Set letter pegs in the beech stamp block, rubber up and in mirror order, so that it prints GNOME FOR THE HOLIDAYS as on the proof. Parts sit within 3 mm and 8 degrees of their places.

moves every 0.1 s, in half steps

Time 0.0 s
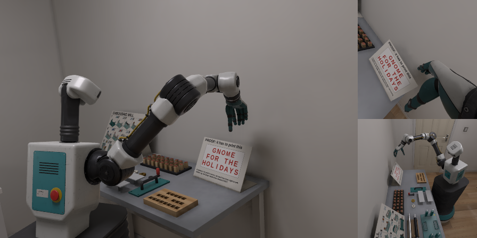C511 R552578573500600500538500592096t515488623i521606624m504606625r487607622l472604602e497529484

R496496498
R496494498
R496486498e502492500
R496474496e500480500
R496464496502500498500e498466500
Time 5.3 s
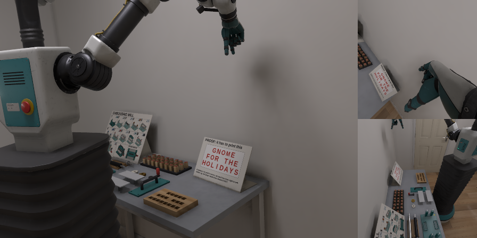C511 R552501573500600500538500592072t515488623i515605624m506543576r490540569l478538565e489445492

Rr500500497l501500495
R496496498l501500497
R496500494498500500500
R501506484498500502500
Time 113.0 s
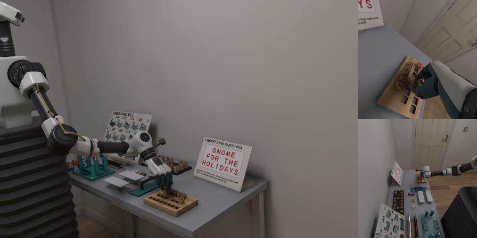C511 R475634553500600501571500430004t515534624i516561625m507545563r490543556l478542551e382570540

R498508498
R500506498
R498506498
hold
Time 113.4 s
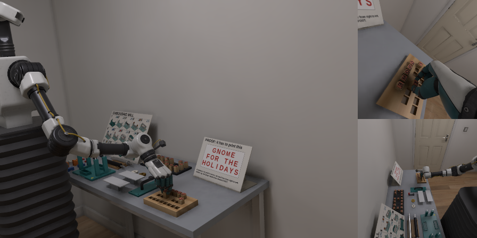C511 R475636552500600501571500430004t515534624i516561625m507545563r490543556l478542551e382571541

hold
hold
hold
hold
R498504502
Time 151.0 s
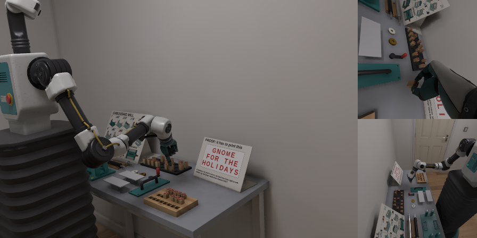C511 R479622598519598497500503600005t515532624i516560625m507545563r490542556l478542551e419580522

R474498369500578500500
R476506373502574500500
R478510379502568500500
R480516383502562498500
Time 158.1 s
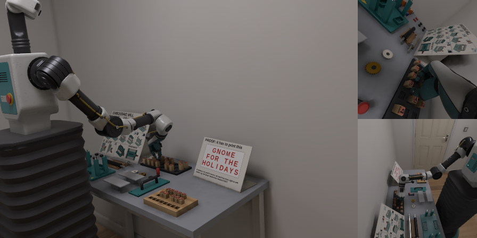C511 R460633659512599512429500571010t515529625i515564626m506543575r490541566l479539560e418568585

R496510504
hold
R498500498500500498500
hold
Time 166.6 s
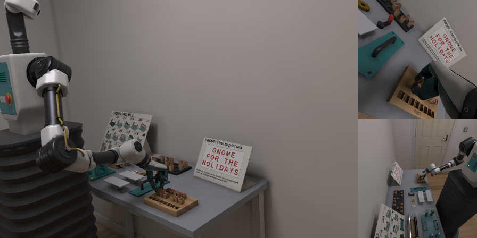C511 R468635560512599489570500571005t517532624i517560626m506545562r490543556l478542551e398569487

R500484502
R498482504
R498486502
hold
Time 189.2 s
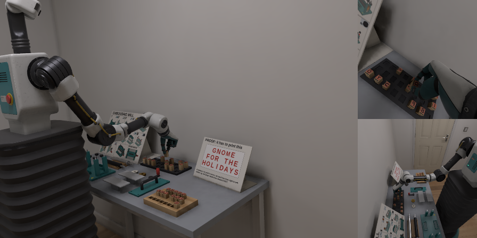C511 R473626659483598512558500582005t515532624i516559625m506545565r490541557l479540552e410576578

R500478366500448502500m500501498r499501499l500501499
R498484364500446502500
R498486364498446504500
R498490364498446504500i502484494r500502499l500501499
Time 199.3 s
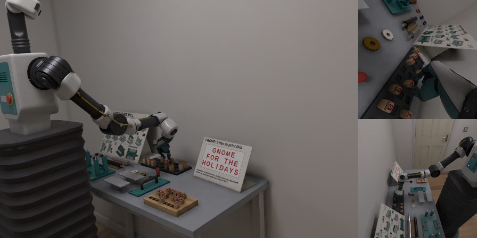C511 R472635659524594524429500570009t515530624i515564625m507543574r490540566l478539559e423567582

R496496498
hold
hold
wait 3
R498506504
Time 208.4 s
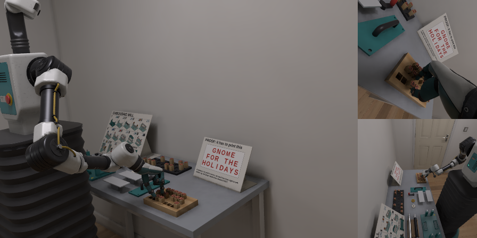C511 R467635549525594476570500571014t515527624i514568626m507545563r490543556l478542551e393565482

R505470544504500504500t500501500i500497499m500499509r500498508l501498507
R511472580508500510500t500504499i500494499m500501502r500500502l500500502
R516474613510500514500t501509498i501491498m500500498r500501498l500500498
R522478633511498516500t501514496i502486496m500500497r500500497l501500497
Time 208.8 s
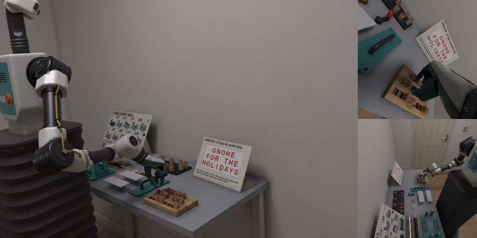C511 R469630562519596480571500571004t515533623i516560624m506543573r490540565l479539559e394573492

R522482639513498518500t500496501i500505501m500500501r500500501l500500501
R524486641513496520500i498510503l500500502
R522486639513496520500
R520488637511496518500i499503501
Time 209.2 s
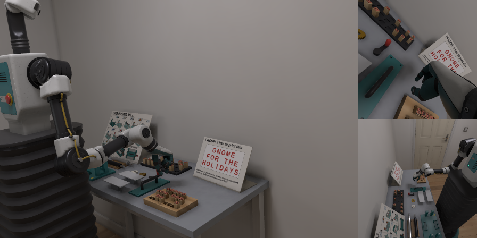C511 R473627589507599489569503573009t515530624i515564625m506543574r490540566l478539559e398586520

R518490639511496518500
R514492640511494516500
R510492640511496516500
R502496640512498514500
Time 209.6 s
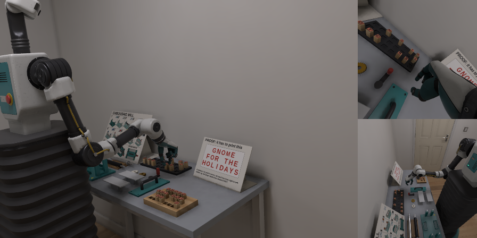C511 R476626616495600496566506575010t515529624i515565626m506543574r490540566l478539559e404587548

R496498640512498512500
R490502638512500510500
R484502638512502508500
R478506635512504506500
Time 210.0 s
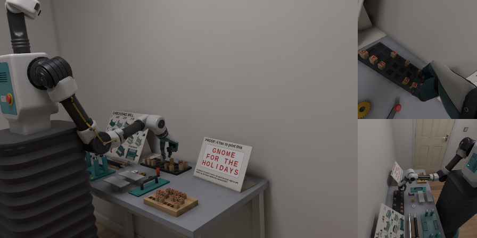C511 R474627644486599503565506576010t515529624i515565626m506543574r490540566l478539559e406581570

R474510633512506504500
R470516629512508500500
R468518619512508498500
R471520593510508498500
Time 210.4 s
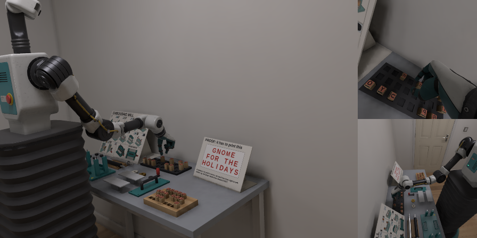C511 R469630670484598511568503574010t515529624i515565626m506544574r490540566l478539559e407571588

R480520565
R489518530504504498500
R496514510
R498508498
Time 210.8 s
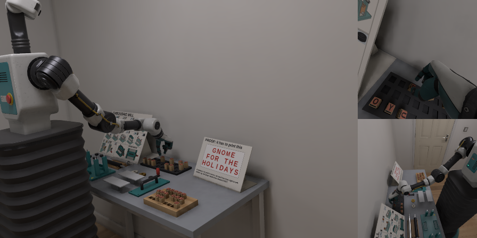C511 R466634679485598514570500572010t515529624i515565626m506544574r490540566l478539559e408565594

hold
hold
hold
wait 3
R496496496
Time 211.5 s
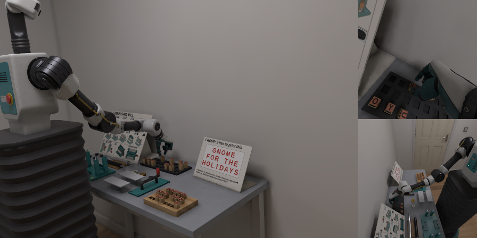C511 R466635678485598515570500572010t515529624i515565626m506544574r490540566l478539559e408565594

hold
hold
hold
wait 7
R496506500
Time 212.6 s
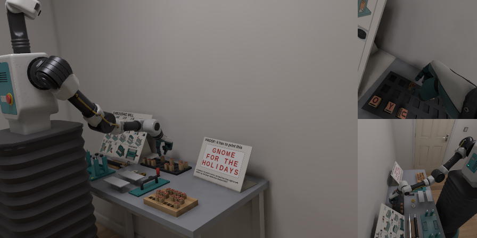C511 R466635678485598515570500572010t515529624i515565626m506543574r490540566l478539559e408565594

R494516500
R496522500
R498518500
R498512500
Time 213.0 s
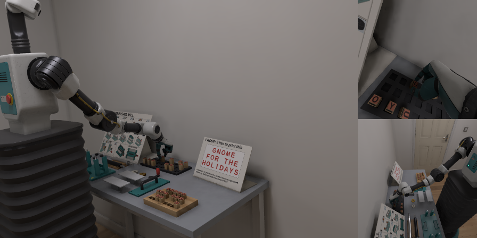C511 R466639678485598515570500572010t515529624i515565626m506544574r490540566l478539559e409564595

R496506500t500504500i501494500
hold
Rt500504500i501493499
hold
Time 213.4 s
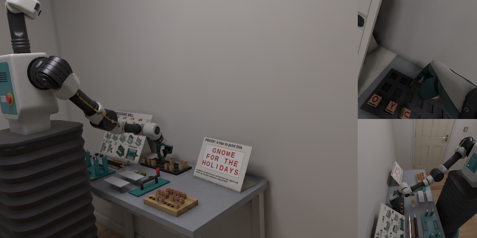C511 R466640678485598515570500572006t515531625i516561626m506543574r490540566l478539559e410563596

Rt501509497i502489496m500500498r500500498l501500499
R498498500t501516495i502484494m500500497r500500497l501500497
R498496500t502518494i503483494m500500497
R498486500m500500497r500500497l501500497
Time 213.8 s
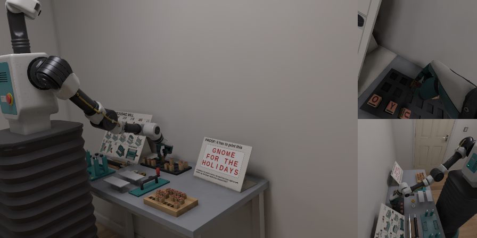C511 R466640678485598515570500572005t515532624i516559626m506544571r490540563l479539556e410563596

R498472500m500500497r500500497
R496454500m500500497l500500498
R496444496m500500497r500500497l500500498
R499448480500492500500
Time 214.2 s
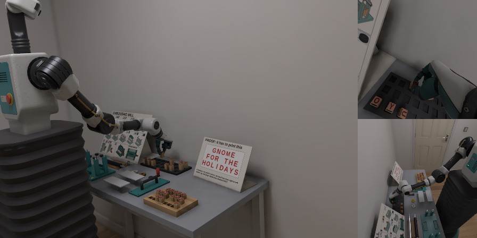C511 R466631678485598515570500572005t515532624i517559626m507544567r490540560l479539554e407566594

R501456456500484502500m500500497r500501497l500501498
R502466422500470502500
R501470398500458504500m500500497r500501498
R500474378500450504500m500501498r500501499l500501499
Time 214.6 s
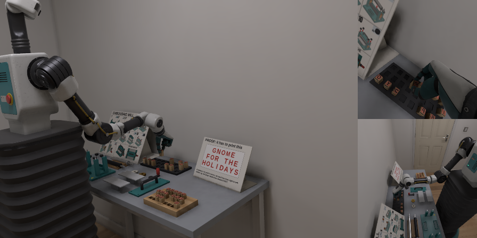C511 R466625662481598511553500585005t515532624i517559626m507544564r490541557l478540552e406575582

R498476366500446504500
R494480358500442504500
R495484356498442502500r500501499l500501499
R493488354500442502500
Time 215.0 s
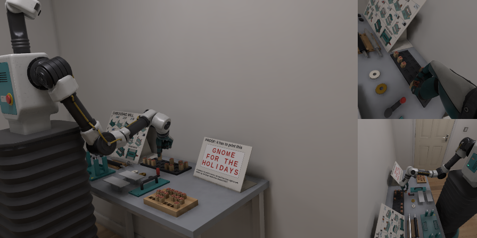C511 R466622635478598503519501598005t515532624i517559626m507545563r490542556l478542551e413582561

R489494354500444502500
R487496356500446502500
R485498355500446500500
R485500355500448500500t503517495r499501500
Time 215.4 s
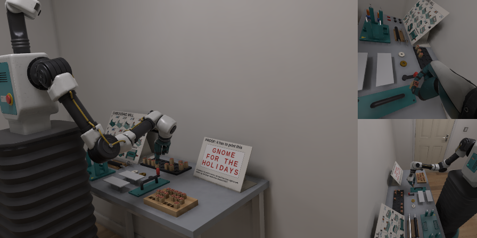C511 R463622607479598495482501598005t515532624i517559626m507545563r490542556l478542551e422580534

R485502353500448500500
R485504353500448502500
R485508353500448502500
R487510356502450500500
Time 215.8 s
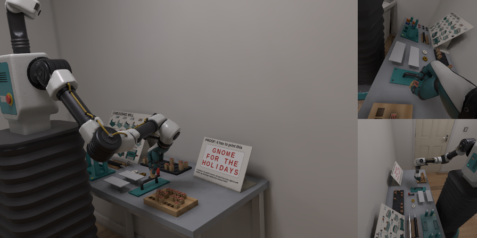C511 R460623578482598489449500586005t516532624i517560626m507545563r489543556l478542551e429569509

R486514362502452500500
R490518386500460500500
R493524416498470502500
R498524452498484502500
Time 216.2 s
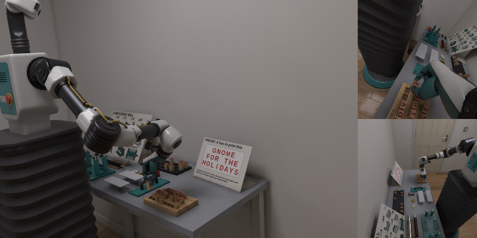C511 R459627559486598486431500572005t516532624i517560626m507545563r489543556l478542551e433557495

R499522482
R500514498
hold
hold
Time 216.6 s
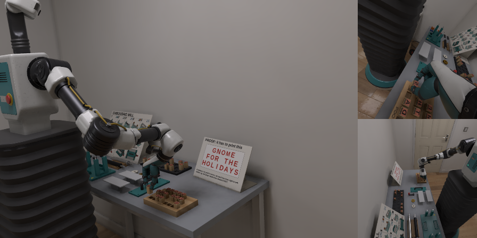C511 R459630556485598485429500570005t516532624i517560626m507545563r489543556l478542551e432559496

Rt503517494
hold
hold
hold
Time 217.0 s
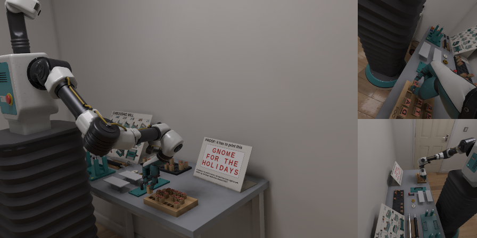C511 R459630556485598485429500570005t517533624i517560626m507545563r489543556l478542551e432559496

hold
R500498502
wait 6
R500506504
R502514504
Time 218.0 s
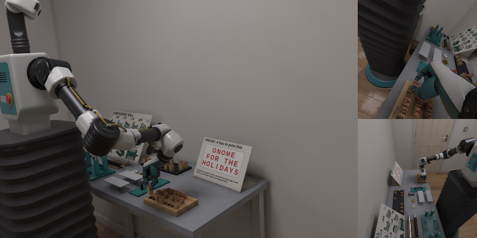C511 R459631556485598485429500571005t517533624i517560626m507545563r489543556l478542551e432559497

R502518502
R502516500
R498512502
R498508504
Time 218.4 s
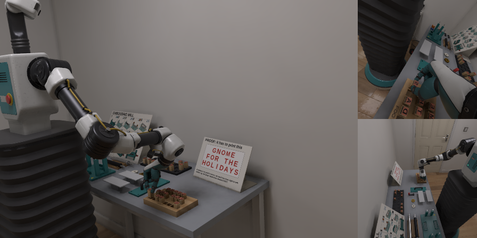C511 R459635557485598485429500570005t517533624i517560626m507545563r489543556l478542551e430563500

R498506504
R498506504
hold
hold
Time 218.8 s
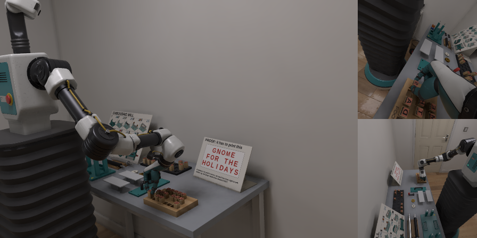C511 R459636557485598485429500571005t517533624i517560626m507545563r489543556l478542551e429564501

hold
hold
hold
R500504502
R500512500
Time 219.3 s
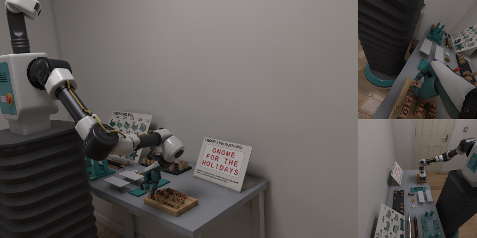C511 R460637557485598485429500570005t517533624i517560626m507545563r489543556l478542551e429565501

R500514500
R498510500t502512496i501487495
R498504502t501504499i500495499
Rt500499500i500501500
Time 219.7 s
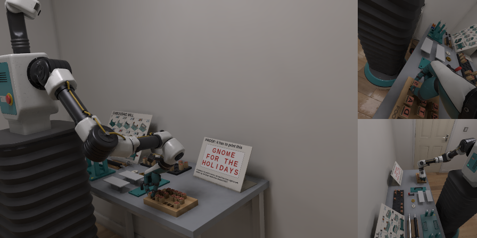C511 R459639557485598485429500570006t518531624i516560626m507545563r489543556l478542551e428566502

Rt499497500i500504500
R500500500t499496500i500505500
Rt498495500i499507500m500500502r500498503l501498504
Rt499498500i499504500m500498507r500499503l500499503
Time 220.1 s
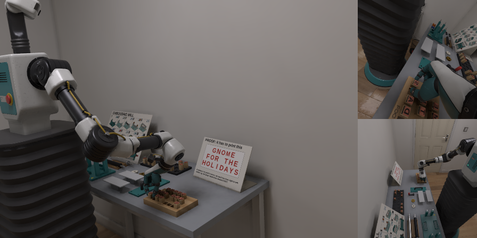C511 R460639557485598485429500571014t516527624i516567626m507545564r490542558l478541553e428566503

Rm500498508r500498506l501498506
R498496502t499500500m500499507r500500504l500499503
R498488502t499500500i499499499m500501504r500500504l500500503
R498478502m500500502r500500502l500500502
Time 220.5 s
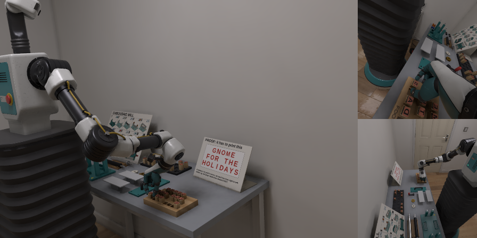C511 R460638557485598485429500570014t515526624i515567625m507543573r490541563l478540557e428566502

R500470500m500501502r500500502
R502466504r500499503l501499502
R512462510502502498500t500505499i501496499m500501500r500499501
R525456523506506494500t500502500i500498500m499500500r500499501
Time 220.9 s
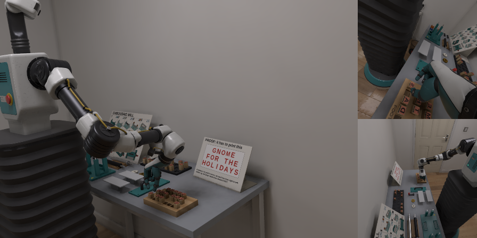C511 R461632558486598486430500571011t515529624i515565625m507544574r490540566l479539559e431562499

R549452540510512488500t500505499i500496499
R564452554512518486500t501510498i501491498m500500497r500500497l501501498
R560460550510516488500t500501500i500499500m500500501r501500500l500501500
R543472535508512490500t500505499i500496499m500500499r500500499l500500499
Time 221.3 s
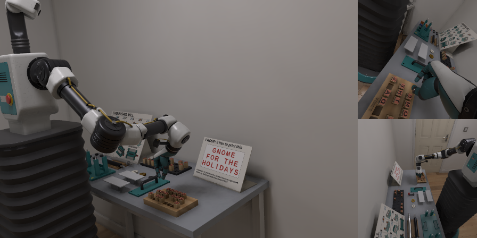C511 R472624567493600494437500578003t516534623i516561624m506543573r490540565l479539559e436559501

R521484519t499494502i499505502m500500502r500500502l500500501
hold
Rt500495501
Rt500498500
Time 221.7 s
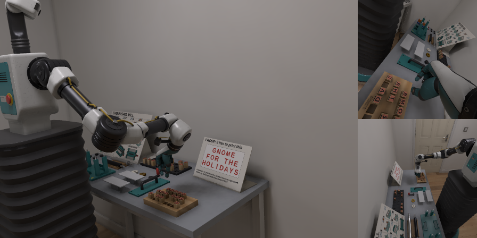C511 R474623568495600496438500579009t515530625i515564626m506543574r490540566l479539559e437558502

hold
R498498502
B500500501
B498497508
B494493520
B490488535
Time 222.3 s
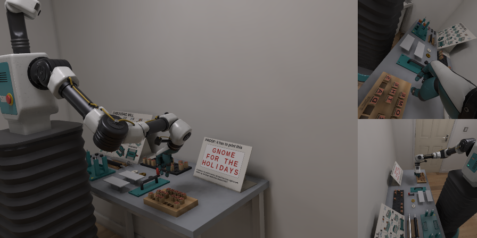C511 R474623571495600495436500577010t515529624i515564626m506544574r490540566l479539559e439558502

B486483548
B483478560
B482476568
B480474574
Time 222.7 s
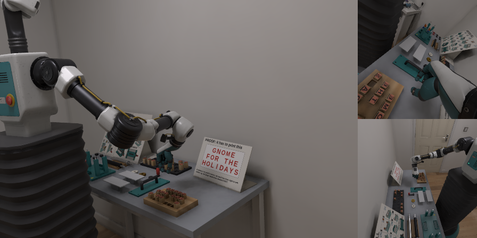C511 R475623580496600495424500565010t515529624i515564626m506544574r490540566l479539559e451558508

B480474574
B480473574
B482475568
B484479560
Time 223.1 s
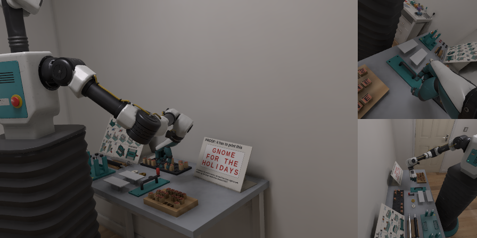C511 R473623594497600494412500548010t515529624i515564626m506544574r490540566l479539559e465558518

B487483550
B489487538
B493492522
hold
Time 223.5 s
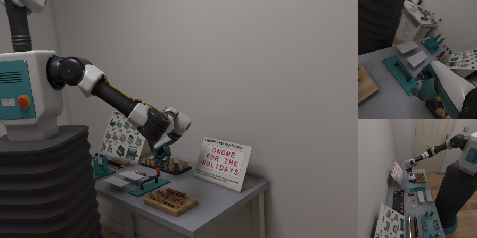C511 R471623601497600494407500538010t515529624i515564626m506544574r490540566l479539559e472558525

hold
hold
hold
hold
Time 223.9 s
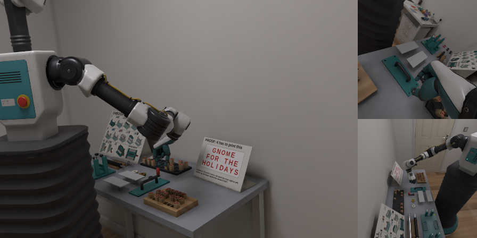C511 R470623601498600493407500537010t515529624i515564626m506544574r490540566l479539559e472558525

hold
hold
hold
hold
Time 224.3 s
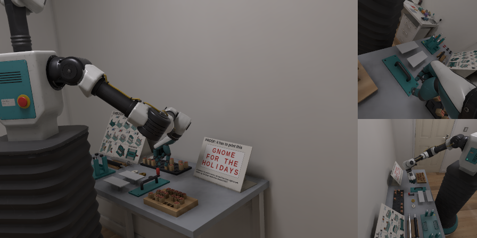C511 R471623601497600494407500537010t515529624i515564626m506544574r490540566l479539559e472558525

R504498514502502498500
R511502530506506498500
R522506559512514494500
R529510583518520493500
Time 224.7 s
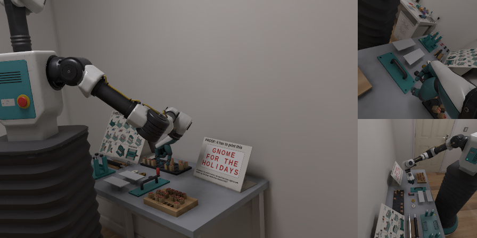C511 R473624607499600498409500541010t515529624i515564626m506544574r490540566l479539559e470561528

R539512603522524489500
R542514615524526487500
R542514617524526485500
R542516617525526483500
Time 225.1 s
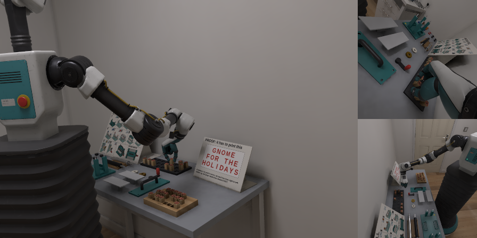C511 R481627625505599510416499554010t515529624i515564626m506544574r490540566l479539559e463567543

R540516615523526481500
R539516609521524479500
R527518585517518483500
R518520557512514486500
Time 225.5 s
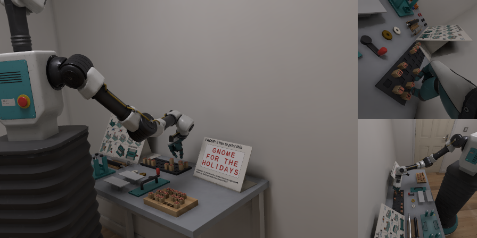C511 R489630648519596522425500566010t515529624i515564626m506544574r490540566l479539559e456568560

R509520526
R502514508
hold
R498500498
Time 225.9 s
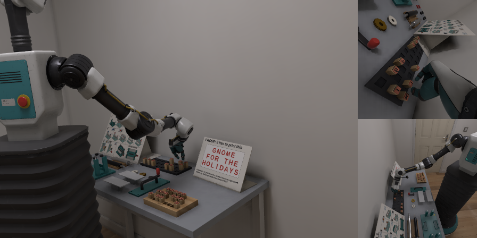C511 R491634653524594524428500570010t515529624i515564626m506544574r490540566l479539559e453567565

hold
hold
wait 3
R496494496
R496494494
